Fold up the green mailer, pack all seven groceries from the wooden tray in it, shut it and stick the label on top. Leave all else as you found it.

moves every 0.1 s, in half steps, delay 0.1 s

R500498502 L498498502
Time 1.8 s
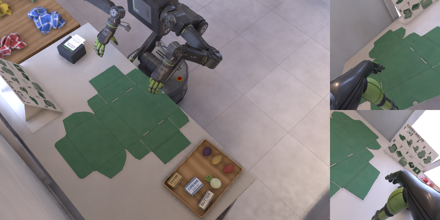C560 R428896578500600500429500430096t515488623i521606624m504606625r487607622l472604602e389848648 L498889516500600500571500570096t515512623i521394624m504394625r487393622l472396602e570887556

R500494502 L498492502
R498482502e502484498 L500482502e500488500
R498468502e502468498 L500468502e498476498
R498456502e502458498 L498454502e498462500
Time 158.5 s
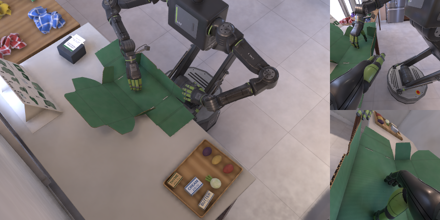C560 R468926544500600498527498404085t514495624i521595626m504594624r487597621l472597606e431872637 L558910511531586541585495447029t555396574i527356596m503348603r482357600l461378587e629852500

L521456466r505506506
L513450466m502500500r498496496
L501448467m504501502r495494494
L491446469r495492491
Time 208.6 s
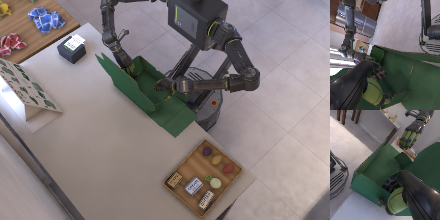C560 R455914557501600498571498430024t515529623i521567624m504568624r487566621l472568609e429865646 L505899507459590485533499406046t515484624i521423625m504422625r488422621l472420609e603839488

L504498526498530502500
L504496526498530502500
L504494526498530502500
L504496526498528502500
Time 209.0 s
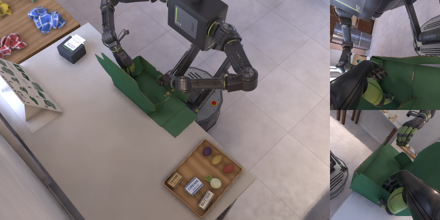C560 R455914557502600498571498429023t515529623i521567624m504568624r487566621l472568609e429865646 L506898513455589493511498401046t515484624i521423625m504422625r488422621l472420609e600839488

L506498523498528502500
L506498525498530502500
L504500526498530502500e477496495
L504500526498530502500e477494497
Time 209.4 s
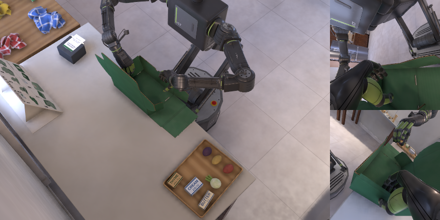C560 R455914557502600498571498429023t515529623i521567624m504568624r487566621l472568609e429865646 L507897519453588502489496401046t515484624i521423625m504422625r488422621l472420609e596839487

Rt503528490i499487496 L504504526498528502500e477498497
L506506525498528502500e477502497
L504504524499530504500
L504506524498530502500
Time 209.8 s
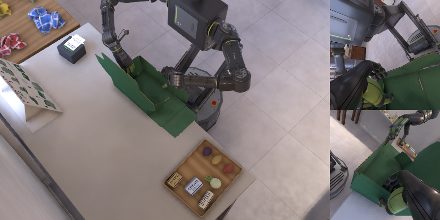C560 R455914557502600498571498429023t515529623i521566624m504568624r487566621l472568609e429865646 L508898525452587511468494405046t515484624i521423625m504422625r488422621l472420609e591839486

L506504525496530503500
L506504525496528503500
L506506525498528502500
L504512526498530502500e467500499
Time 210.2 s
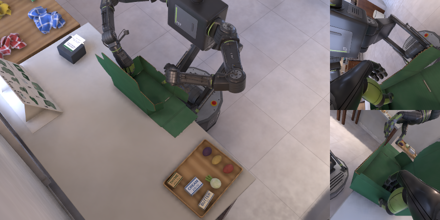C560 R455914557502600498571498429023t515529623i521566624m504568624r487566621l472568609e429865646 L509899531454586519448491415046t515484624i521423625m504422625r488422621l472420609e586839486

L496518529498530502500e460500500
L488532528498524502500t500499500i500501500m500501500r500501500l500501500e454508501
L480548527500514502500e454520501
L475550520t500497500
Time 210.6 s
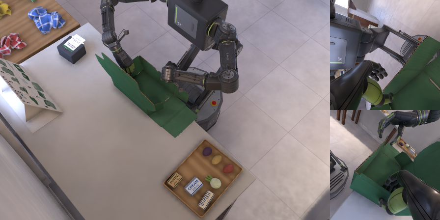C560 R455914557502600498571498429023t515529623i521566624m504568624r487566621l472568609e429865646 L509903538457586528432489428046t515484624i521423625m504422625r488422621l472420609e577840486

Rt503526491 L482540513t501492499i500502500m500501500
L491524505t500499500i500500501
L498510500498500500500t500502500
L500502500
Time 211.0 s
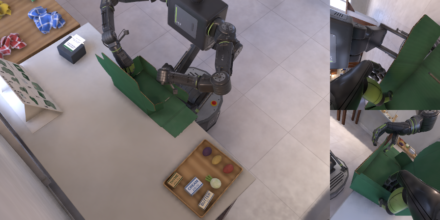C560 R455914557502600498571498430022t515529623i521566624m504568624r487566621l472568609e429865646 L504912541457586529430489429039t516478624i521425625m504423625r488423621l472421609e571845486

hold
Lt500489500i500512499m500510500r500510500l501512500
Li500513499m500512500r500512500l501513500
Lt500488500i500512499m500512500r500512500l500512500
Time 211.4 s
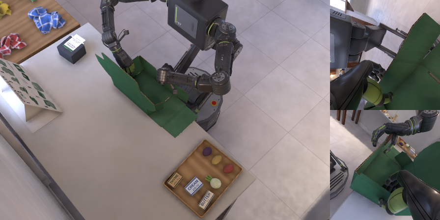C560 R455914557502600498571498429022t515529623i521566624m504568624r487566621l472568609e429865646 L504912541457586528430488430040t515481624i521426626m504425625r488424621l472423609e570845486

Lt500496500i500505500m500505500r500505500l500505500
Lt500497500i500502500m500503500r500504500l500503500
Lt500494498i500503499r500502500
Lt500498500i500501500
